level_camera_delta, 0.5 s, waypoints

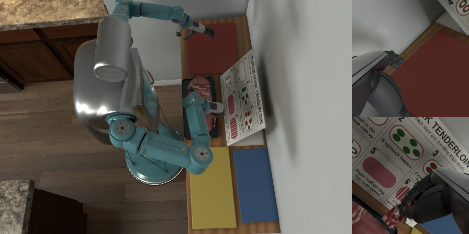R 68 1347 567, 0 100 0, 100 0 3, 0, tips 17 41 124, 22 54 124, 5 51 122. L 0 1384 1054, 0 100 0, -100 0 -4, 96, tips 15 33 110, 21 -125 110, 4 -127 111. Base. Camera 2367, -9 92 38, 100 9 0

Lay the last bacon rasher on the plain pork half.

R441556499500499500500t501505498i499493497m499500500 L500500500t500500500i501500500m500501500 B500499500
